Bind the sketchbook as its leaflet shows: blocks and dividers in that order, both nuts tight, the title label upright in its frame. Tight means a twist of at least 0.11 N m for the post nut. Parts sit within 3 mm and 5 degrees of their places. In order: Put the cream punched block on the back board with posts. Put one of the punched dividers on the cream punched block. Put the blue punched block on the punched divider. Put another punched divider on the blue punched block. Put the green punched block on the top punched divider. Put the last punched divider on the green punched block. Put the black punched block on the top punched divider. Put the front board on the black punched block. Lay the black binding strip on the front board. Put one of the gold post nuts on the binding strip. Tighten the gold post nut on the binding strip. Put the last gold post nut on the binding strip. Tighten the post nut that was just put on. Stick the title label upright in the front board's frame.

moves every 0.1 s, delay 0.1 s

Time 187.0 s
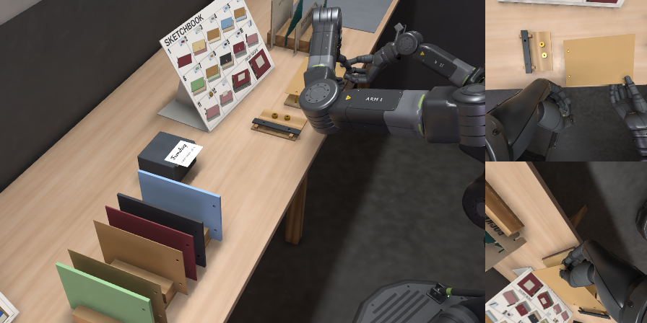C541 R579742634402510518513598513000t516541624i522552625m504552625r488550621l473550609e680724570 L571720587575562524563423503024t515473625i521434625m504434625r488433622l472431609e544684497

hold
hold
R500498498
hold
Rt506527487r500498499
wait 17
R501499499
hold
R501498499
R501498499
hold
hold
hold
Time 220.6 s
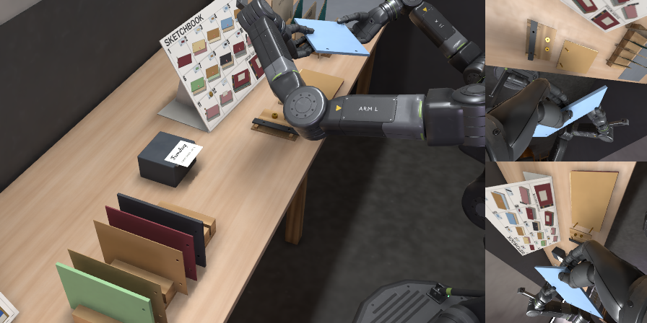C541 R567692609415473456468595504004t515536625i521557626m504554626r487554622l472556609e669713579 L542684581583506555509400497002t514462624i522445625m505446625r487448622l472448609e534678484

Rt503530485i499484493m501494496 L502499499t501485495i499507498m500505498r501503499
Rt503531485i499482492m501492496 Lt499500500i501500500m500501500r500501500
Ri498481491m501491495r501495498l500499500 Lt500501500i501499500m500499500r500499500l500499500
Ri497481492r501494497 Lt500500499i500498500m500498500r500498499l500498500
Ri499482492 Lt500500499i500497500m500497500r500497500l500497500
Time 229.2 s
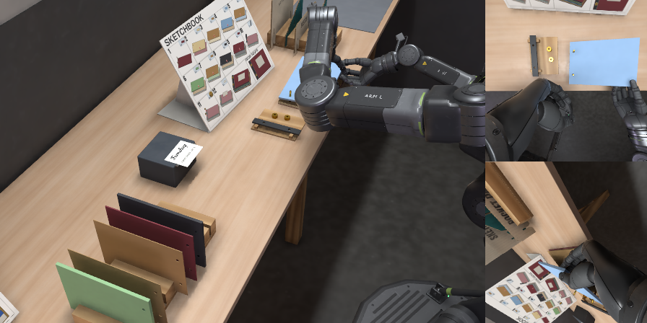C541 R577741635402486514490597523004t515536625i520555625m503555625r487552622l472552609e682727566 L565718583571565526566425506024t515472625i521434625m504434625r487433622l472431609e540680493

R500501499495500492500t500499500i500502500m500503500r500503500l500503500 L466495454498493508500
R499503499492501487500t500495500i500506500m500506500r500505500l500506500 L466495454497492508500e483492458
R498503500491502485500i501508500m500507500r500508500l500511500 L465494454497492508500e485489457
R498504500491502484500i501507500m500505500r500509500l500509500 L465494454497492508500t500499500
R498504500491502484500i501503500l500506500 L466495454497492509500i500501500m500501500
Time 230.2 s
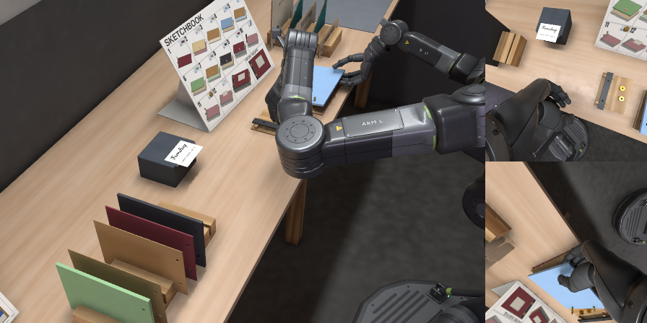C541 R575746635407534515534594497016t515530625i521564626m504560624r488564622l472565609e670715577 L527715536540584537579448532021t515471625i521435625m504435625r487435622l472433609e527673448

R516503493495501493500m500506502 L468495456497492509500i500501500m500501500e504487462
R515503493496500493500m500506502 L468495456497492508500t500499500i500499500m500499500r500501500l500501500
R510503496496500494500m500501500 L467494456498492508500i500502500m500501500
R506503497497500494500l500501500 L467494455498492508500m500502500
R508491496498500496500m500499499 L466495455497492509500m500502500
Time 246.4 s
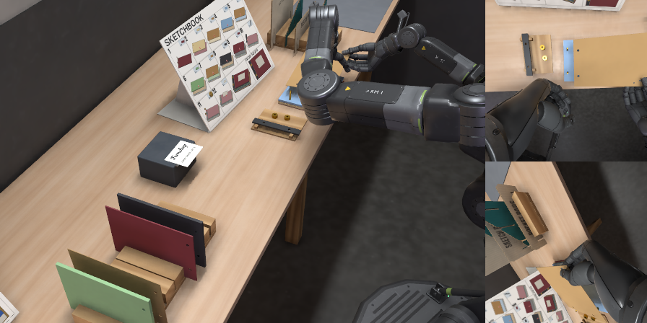C541 R581735643402508518514593534000t514543624i518555626m504552624r488548621l472551609e680723571 L569719588575562524563423503024t515473624i521434625m504434625r487433622l473431609e542677498

hold
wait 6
R500498498
hold
R500499499
R500499499t501528486i501478490
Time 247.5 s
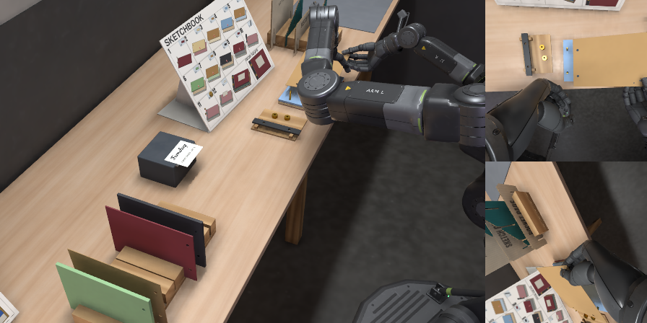C541 R581734642402508518514593534000t514543624i518555626m504552624r488548621l472551609e680723571 L569719588575562524563423503024t515473624i521434625m504434625r487433622l473431609e542677498

R499499498
R497500493499501502500
R494502488499501504500
R491505485499501505500i498480490m501495498
R491508485498500504500e502504494
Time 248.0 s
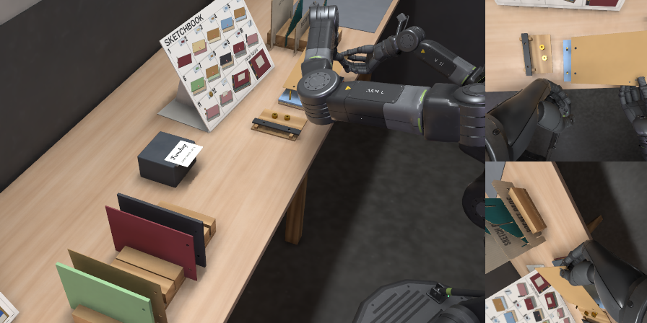C541 R579735639402505519511594533000t515543624i521554626m504552624r488549622l472551609e679724569 L569719588575562524563423503024t515473624i521434625m504434625r487433622l473431609e542677498

R494508488499500503500e503502498
R497506492i497481491
R498503495500500501500
hold
hold
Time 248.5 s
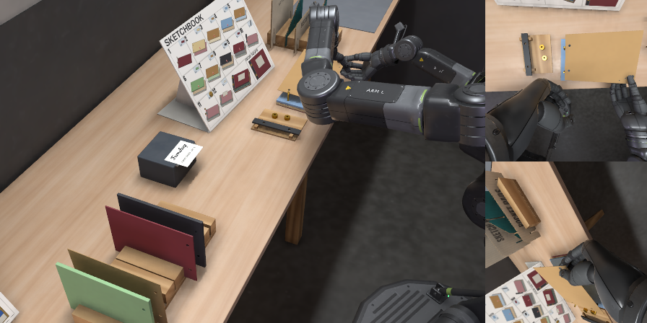C541 R577738636402502519508595532000t516542624i524554626m505552625r488549622l472551609e680726567 L569719588575562524563423503024t515473624i521434625m504434625r487433622l473431609e542677498

R500499498500500500500
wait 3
R499495499
R499492499
R500491499500500500500
R501493499499500500500
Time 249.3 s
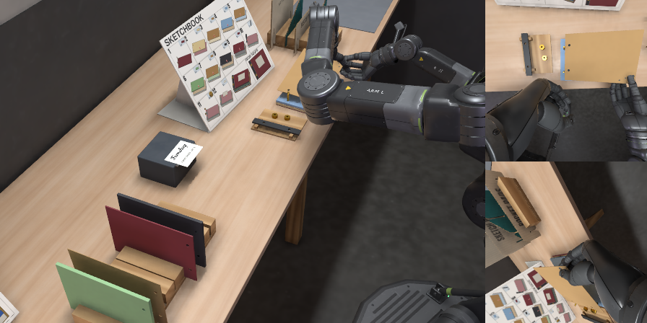C541 R576737635402502519508595531000t516542624i524554626m505552625r488550622l472551609e680726567 L569719588575562524563423503024t515473624i521434625m504434625r487433622l473431609e542677498

R501498499497499501500
R501503499495498501500
R501505499495497501500m500496498r501493496
R500505498495498501500
hold
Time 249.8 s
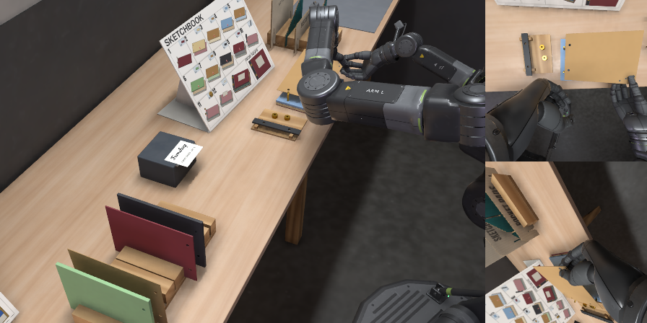C541 R577738635401502517506596526000t516542624i524553625m505553625r487550622l472551609e680725568 L569719588575562524563423503024t515473624i521434625m504434625r487433622l473431609e542677498

R499500498498499500500
R500499498
hold
hold
hold
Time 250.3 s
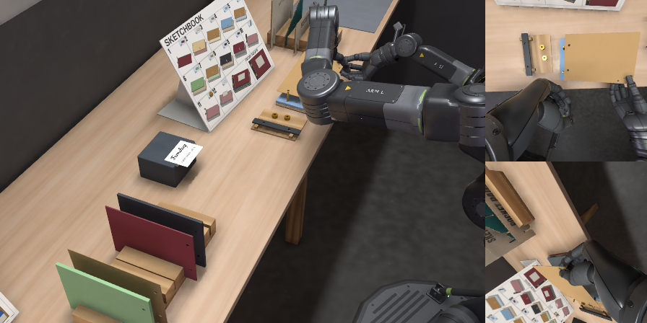C541 R577739635401502516506597523000t516542624i524553625m505553625r487550622l472551609e680725569 L569719588575562524563423503024t515473624i521434625m504434625r487433622l473431609e542677498

R500495499
R500492499
R500491499
R501493499500499501500
R501498499499498502500
R501503500497497503500
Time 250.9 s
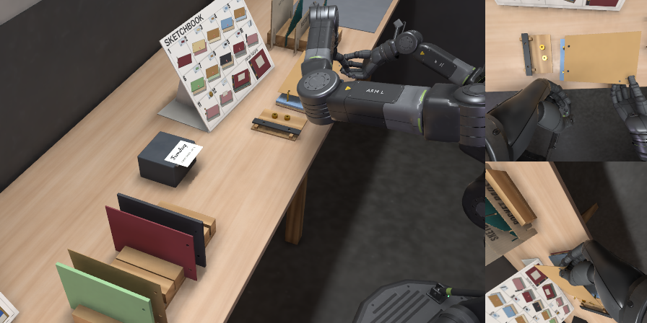C541 R577736635401502515505597523000t516542624i524553625m505553625r487550622l472551609e680724570 L569719588575562524563423503024t515473624i521434625m504434625r487433622l473431609e542677498

R501506500496496503500
R501506499497496503500i496481490
R500504499
R500501498499499501500
hold
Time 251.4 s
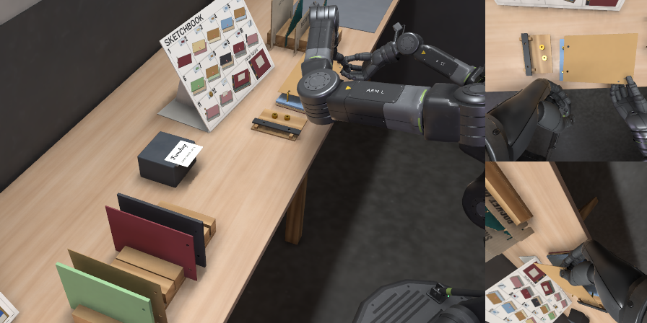C541 R577739635401498510500598518000t515542624i520553625m504553625r487550622l472551609e681724571 L569719588575562524563423503024t515473624i521434625m504434625r487433622l473431609e542677498

R500499498
hold
hold
hold
R499499500500497500500
R498499502500494500500
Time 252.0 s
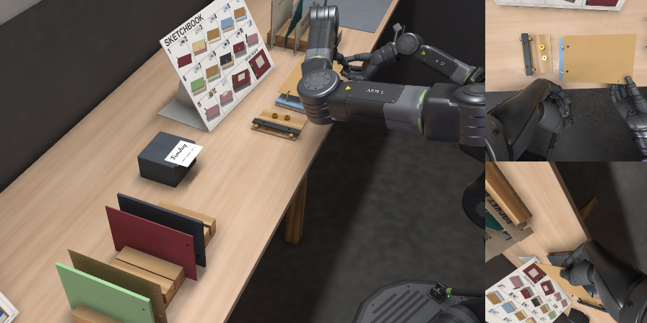C541 R577739635401498510500598518000t514542624i519553625m504553625r487550622l472551609e681724571 L569719588575562524563423503024t515473624i521434625m504434625r487433622l473431609e542677498

R499500502
R499501500
R500502498
hold
hold
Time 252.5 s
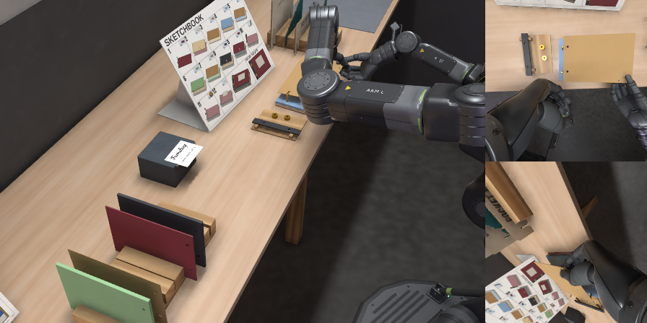C541 R576740636400498505499598518000t514542624i519553625m504553625r487550622l472551609e680722573 L569719588575562524563423503024t515473624i521434625m504434625r487433622l473431609e542677498

hold
hold
R500496499
R500493499
R500493499
hold
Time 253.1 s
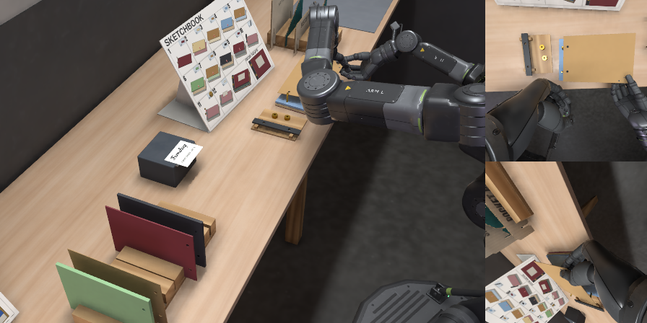C541 R576739636400498505499598518000t514542624i519553625m504553625r487550622l472551609e680722573 L569719588575562524563423503024t515473624i521434625m504434625r487433622l473431609e542677498

hold
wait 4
R500495499
R500491498
R501490498500499501500t503529485i501482491m500495497
R501493499500499502500
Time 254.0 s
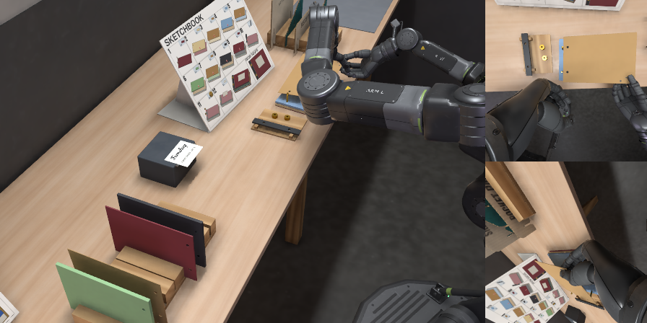C541 R576737636400498505499598518000t514542624i519553625m504553625r487550622l472551609e680722573 L569719588575562524563423503024t515473624i521434625m504434625r487433622l473431609e542677498

R501499499500499504500
R501505499501499505500
R502507499501498506500
R502506499501498506500
R501503498501499504500
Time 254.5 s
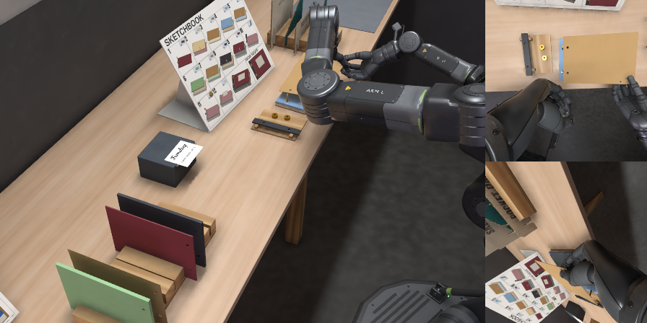C541 R577738636400491503491598519000t514542624i519553625m504553625r487549621l472551609e681723572 L569719588575562524563423503024t515473624i521434625m504434625r487433622l473431609e542677498

R500501498
R500499498500499501500
hold
hold
R500497499
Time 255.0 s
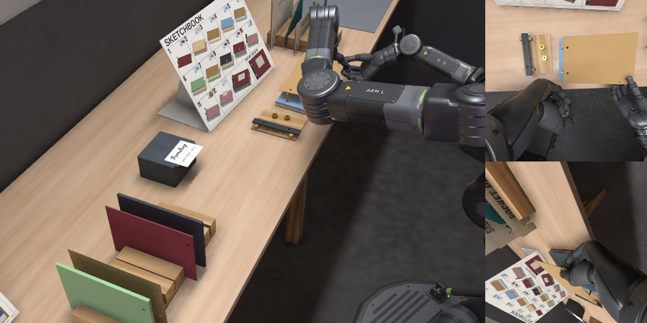C541 R577739636401488502488597520000t514542624i519553625m504553625r487549621l472551609e681723571 L569719588575562524563423503024t515473624i521434625m504434625r487433622l473431609e542677498

R500496499500500501500
R500498499500499502500
R499501499499499503500
R500502500m500496498r501496498
R500500499
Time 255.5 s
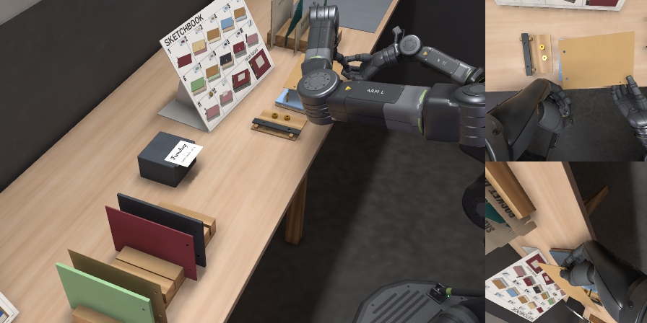C541 R576739636401485501486597519000t515542624i519554625m504552624r487548621l472551609e681723571 L569719588575562524563423503024t515473624i521434625m504434625r487433622l473431609e542677498

hold
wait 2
R501501499500501501500
R501503499500502501500
R501505498500502500500
R501504499500503500500
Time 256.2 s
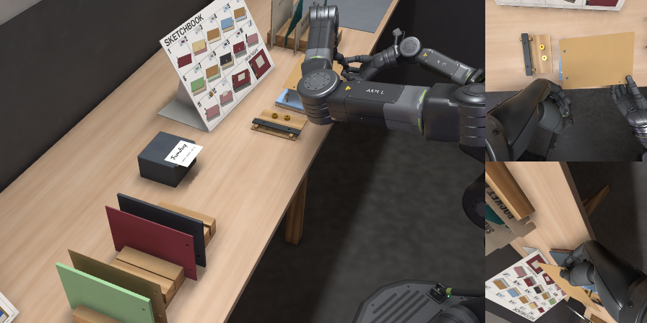C541 R577740636401484502485597519000t515542624i519554625m504552624r488548621l472551609e681724570 L569719588575562524563423503024t515473624i521434625m504434625r487433622l473431609e542677498

R500504499500503500500
R500504499500503500500t502530485r501497499
R501504498500503500500
R501504498500503500500
R500504498
